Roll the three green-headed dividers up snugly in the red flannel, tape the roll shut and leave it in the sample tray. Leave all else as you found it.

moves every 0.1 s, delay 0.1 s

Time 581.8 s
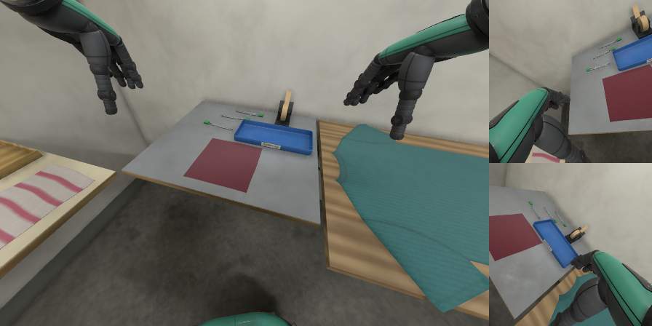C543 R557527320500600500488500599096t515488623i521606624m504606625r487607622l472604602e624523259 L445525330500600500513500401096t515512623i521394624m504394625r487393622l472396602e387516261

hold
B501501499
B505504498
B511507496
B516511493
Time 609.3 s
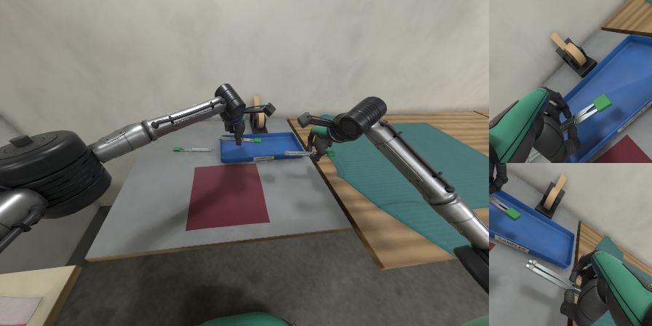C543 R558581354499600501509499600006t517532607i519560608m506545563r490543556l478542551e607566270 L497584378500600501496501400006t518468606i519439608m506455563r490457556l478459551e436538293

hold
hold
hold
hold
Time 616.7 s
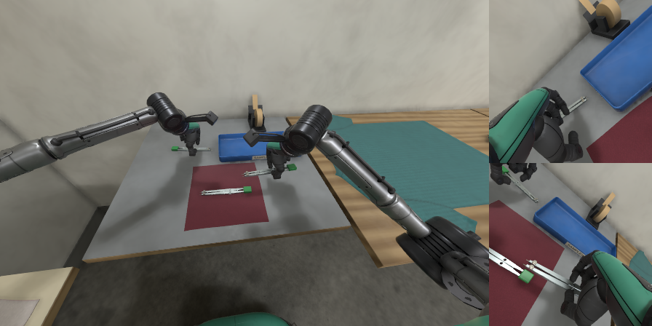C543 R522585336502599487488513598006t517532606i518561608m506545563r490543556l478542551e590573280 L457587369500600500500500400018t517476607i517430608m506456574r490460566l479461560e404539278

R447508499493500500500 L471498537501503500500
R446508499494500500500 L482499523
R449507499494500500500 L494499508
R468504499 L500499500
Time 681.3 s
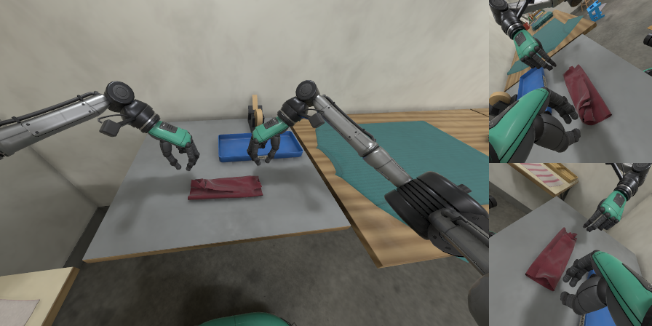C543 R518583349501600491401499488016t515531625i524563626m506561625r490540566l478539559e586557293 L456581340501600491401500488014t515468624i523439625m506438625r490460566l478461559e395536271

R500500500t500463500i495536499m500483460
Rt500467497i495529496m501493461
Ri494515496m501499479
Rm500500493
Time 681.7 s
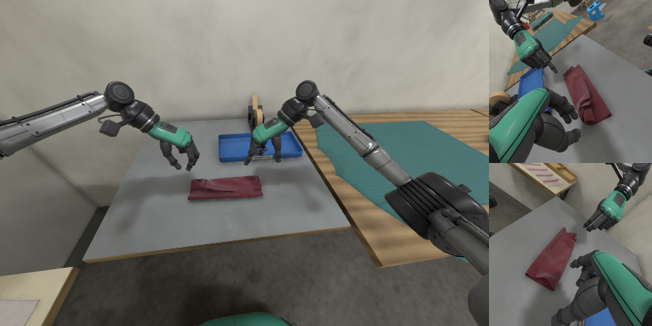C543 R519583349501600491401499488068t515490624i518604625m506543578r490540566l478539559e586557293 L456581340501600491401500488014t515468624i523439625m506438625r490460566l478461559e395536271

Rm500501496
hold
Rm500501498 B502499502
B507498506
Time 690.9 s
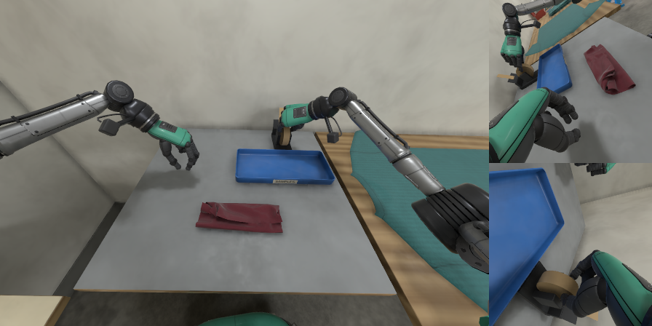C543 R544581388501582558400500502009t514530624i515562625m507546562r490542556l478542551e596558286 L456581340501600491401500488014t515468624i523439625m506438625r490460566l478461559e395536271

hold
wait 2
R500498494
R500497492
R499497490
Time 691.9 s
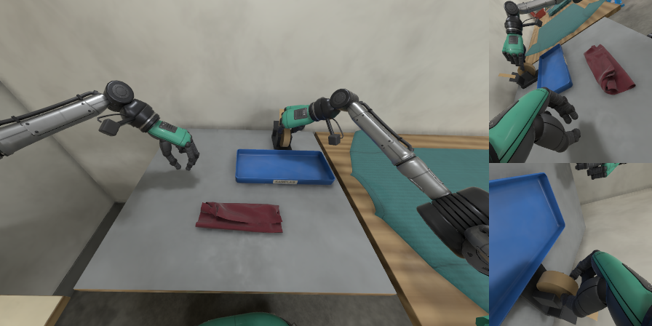C543 R544581385501582558400500502009t514530624i515562625m507546562r490542556l478542551e597558285 L456581340501600491401500488014t515468624i523439625m506438625r490460566l478461559e395536271

hold
R500498499t506534486i506469485
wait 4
R500499499
hold
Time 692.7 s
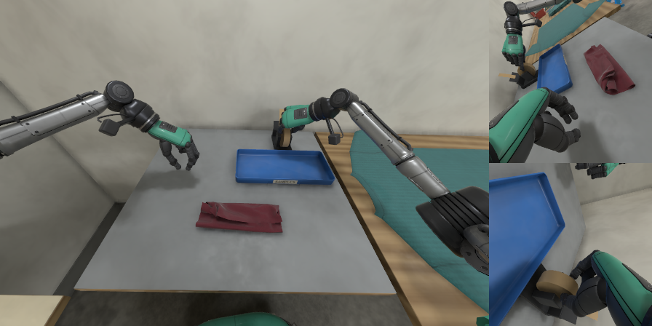C543 R544581386501582558400500502009t515530624i516562625m507546562r490542556l478542551e597558285 L456581340501600491401500488014t515468624i523439625m506438625r490460566l478461559e395536271

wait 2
Rt503521493i503480493
Rt500504499i500496499
Rt500499500i500501500
Rt500499500i500501500
Rt500499500i500502500
Rt500498500i500502500
Rt500495500i500505500m500499503r500499502l500499502
Rt501496500i500504500m500499506r500499504l500499503
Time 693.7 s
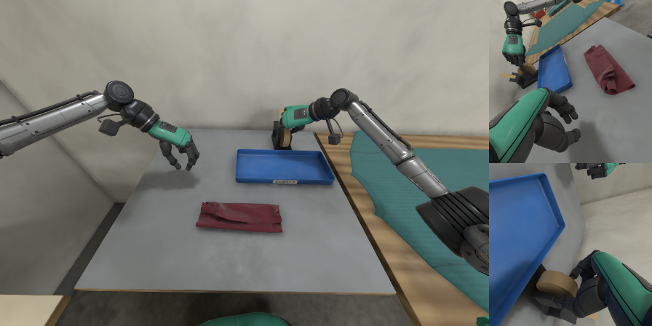C543 R544581386501582557400500502014t514527625i515566625m507546562r490542556l478542551e597558285 L456581340501600491401500488014t515468624i523439625m506438625r490460566l478461559e395536271

Rt501498500r500497505l501498505
Rm500500506r500499506l500499503
Rm500501504l501498503
Rm500500502r500501503l501499503
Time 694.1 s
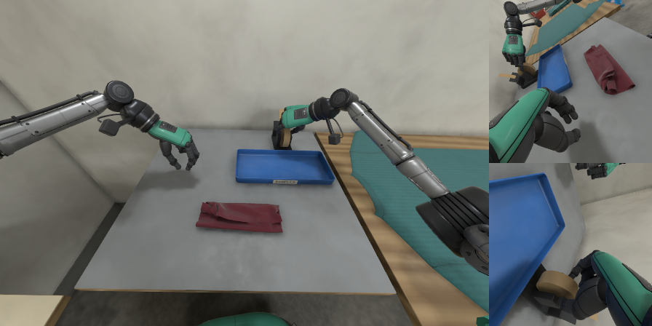C543 R544581386501582557400500502019t515523625i515570625m507544569r490540562l478540556e597558285 L456581340501600491401500488014t515468624i523439625m506438625r490460566l478461559e395536271

Rt500501500m500500502r500500502
Rr500500502l500500502
hold
R500496498m500500501
R499487493
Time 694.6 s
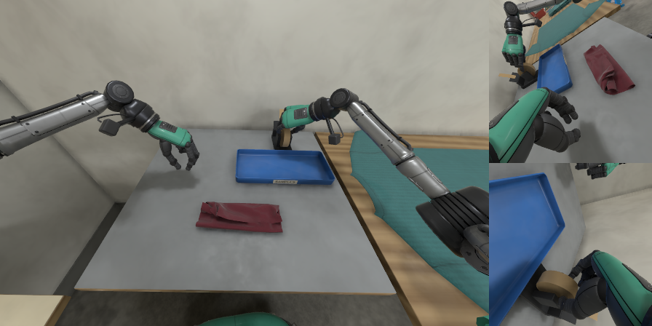C543 R544580386501582557400500502018t515524625i515570625m507544573r490540566l478539559e597558285 L456581340501600491401500488014t515468624i523439625m506438625r490460566l478461559e395536271

R499480492499503501500m500499501
R500479496498508503500
R500483501496512505500
R499488503496513505500m499500501
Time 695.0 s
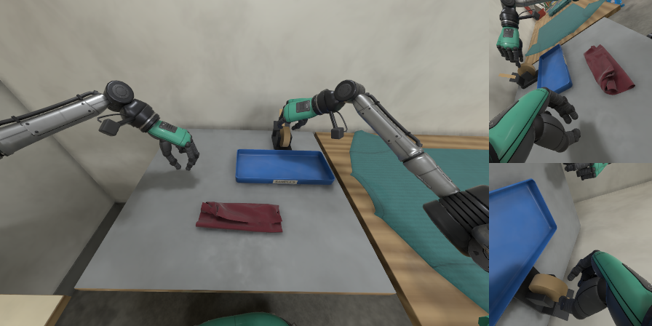C543 R544573384504584555401497512018t515524625i515570625m507544574r490540566l478539559e599556285 L456581340501600491401500488014t515468624i523439625m506438625r490460566l478461559e395536271

R499492504496512505500
R499492505497513505500
R500492506497514505500
R499492506496515505500
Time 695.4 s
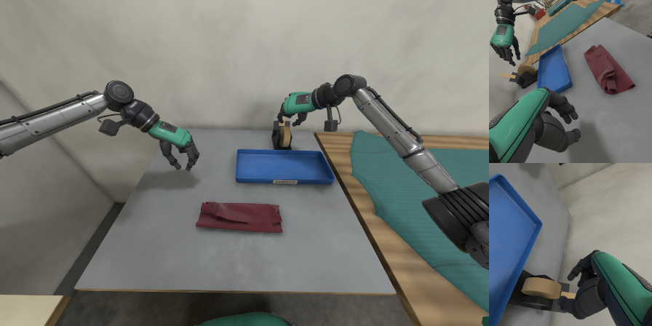C543 R544570386507586550405491529018t515524625i515570625m506544574r490540566l478539559e598556286 L456581340501600491401500488014t515468624i523439625m506438625r490460566l478461559e395536271

R499492506495516506500
R500492507495516506500
R500492508496516505500
R500493508496515505500
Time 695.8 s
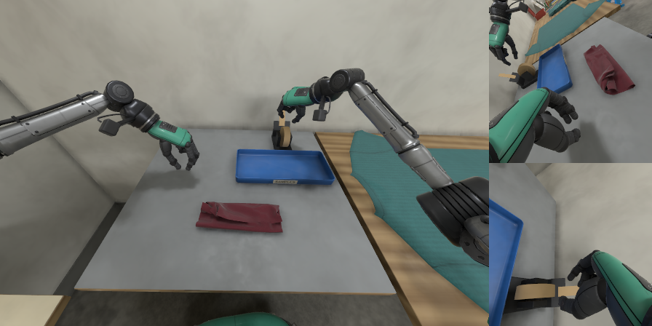C543 R544567388511590542415487550018t515524625i515570625m506544574r490540566l478539559e596555288 L456581340501600491401500488014t515468624i523439625m506438625r490460566l478461559e395536271

R500494509496515506500
R500495509496515506500
R500496510496516505500
R501496512496517506500
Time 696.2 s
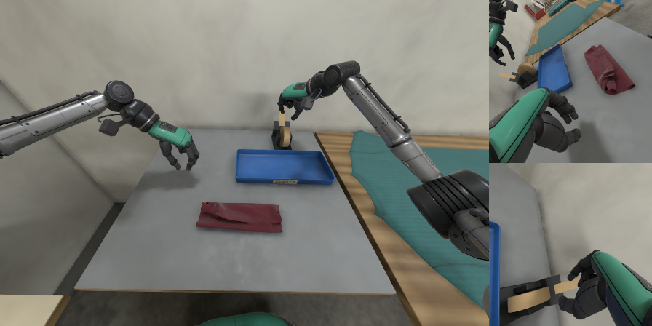C543 R544565392512593534429484569018t515524625i515570625m506544574r490540566l478539559e593554291 L456581340501600491401500488014t515468624i523439625m506438625r490460566l478461559e395536271

R500497513495518506500
R500499514495518506500
R500499515496517506500
R500500515496517506500
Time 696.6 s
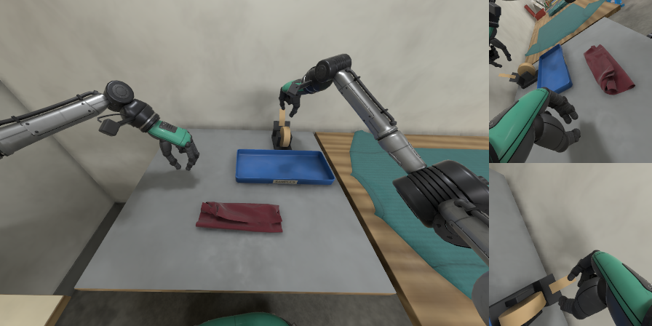C543 R544564397511597524450484585018t515524625i515570625m506544574r490540566l478539559e587552295 L456581340501600491401500488014t515468624i523439625m506438625r490460566l478461559e395536271

R500501515496516506500
R501501515496516506500
R501501516496517505500
R501500516496517505500
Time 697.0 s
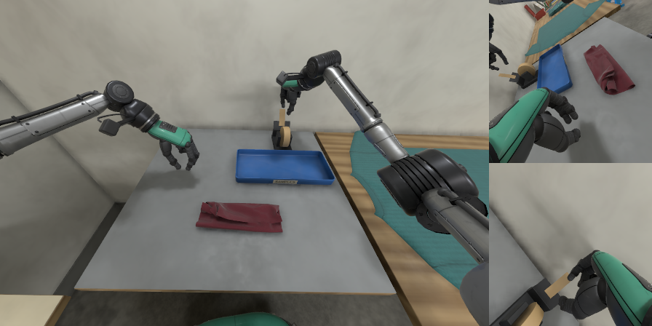C543 R544565403507599516474487596018t515524625i515570625m506544574r490540566l478539559e580549299 L456581340501600491401500488014t515468624i523439625m506438625r490460566l478461559e395536271

R500501516495516506500
R501501515496516506500
R501501513497514505500
R501500507498508502500
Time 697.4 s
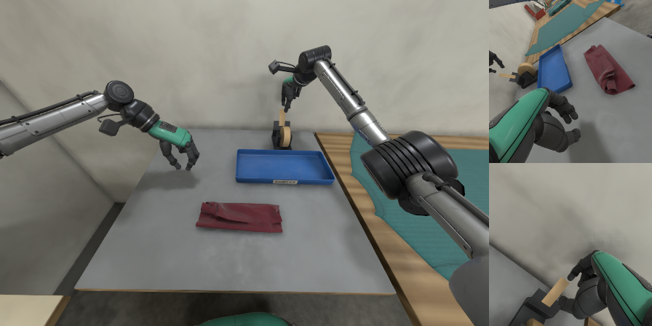C543 R544566410500600507500493600018t515524625i515570625m506544574r490540566l478539559e568541303 L456581340501600491401500488014t515468624i523439625m506438625r490460566l478461559e395536271

hold
hold
hold
hold
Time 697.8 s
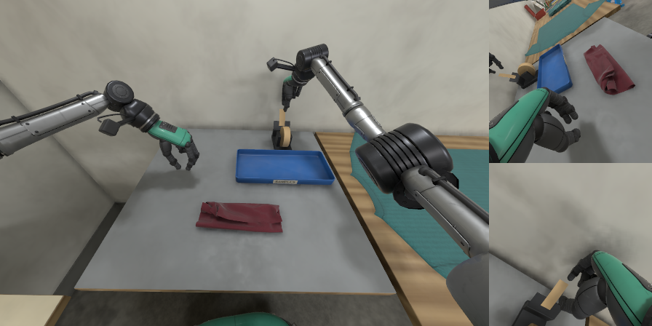C543 R544566410500600507502493600018t515524625i515570625m506544574r490540566l478539559e567540304 L456581340501600491401500488014t515468624i523439625m506438625r490460566l478461559e395536271

hold
R500501501
R500502503
R500503504
R500503504
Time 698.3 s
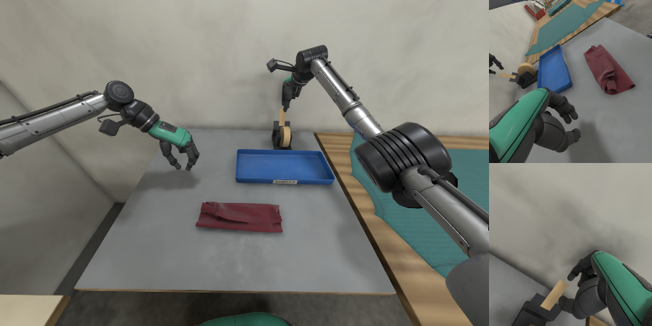C543 R544567411500600507502493600018t515524625i515570625m506544574r490540566l478539559e566540304 L456581340501600491401500488014t515468624i523439625m506438625r490460566l478461559e395536271

R500504503
R500504502
R500504502
R500505501
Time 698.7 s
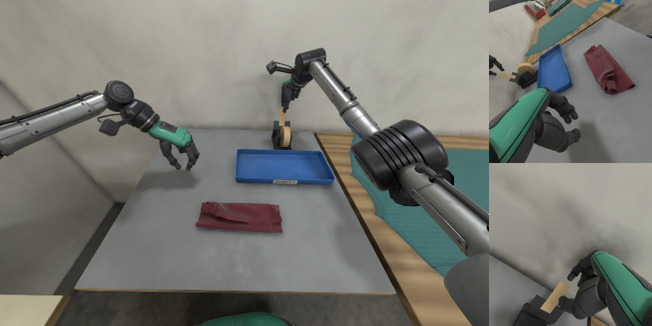C543 R544568412500600507502493600018t515524625i515570625m506544574r490540566l478539559e564539304 L456581340501600491401500488014t515468624i523439625m506438625r490460566l478461559e395536271

R500505500
R501506499
R501506499
R500506500
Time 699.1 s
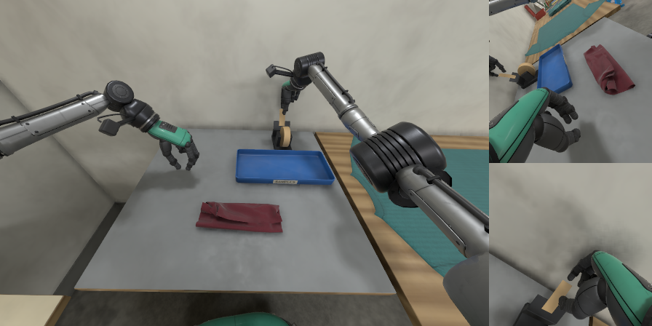C543 R544571413501600507502493600018t515524625i515570625m506544574r490540566l478539559e564540304 L456581340501600491401500488014t515468624i523439625m506438625r490460566l478461559e395536271

R500505500
R500504499
R500504499
R500504498
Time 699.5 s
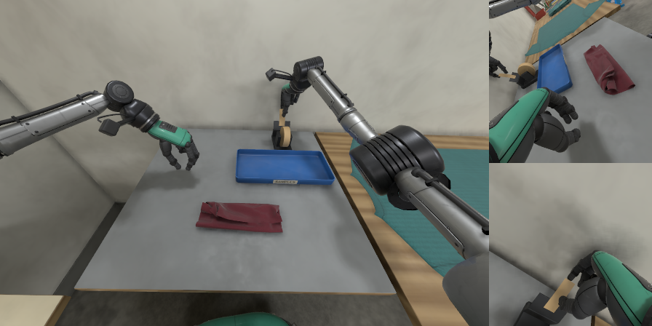C543 R544573412501600507502493600018t515524625i515570625m506544574r490540566l478539559e565541304 L456581340501600491401500488014t515468624i523439625m506438625r490460566l478461559e395536271

hold
R500501499
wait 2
R500499499t500502500i500499500
R500498498t500505500i500495500
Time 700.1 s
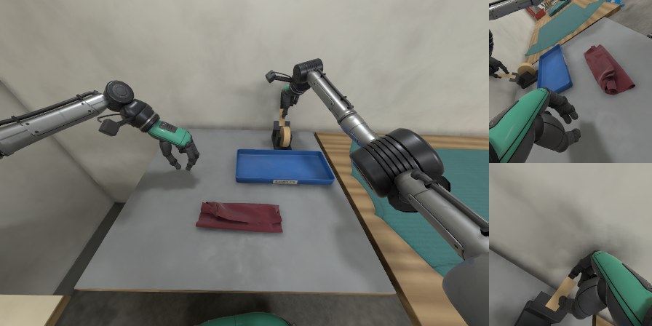C543 R544574412501600507502493600018t515524625i515570625m506544574r490540566l478539559e565542304 L456581340501600491401500488014t515468624i523439625m506438625r490460566l478461559e395536271

R500497497t500505500
R500496496t500505500i500495500
R500496496t500504500i500495500
R501496496t500504499i500496499m500500499r500500499
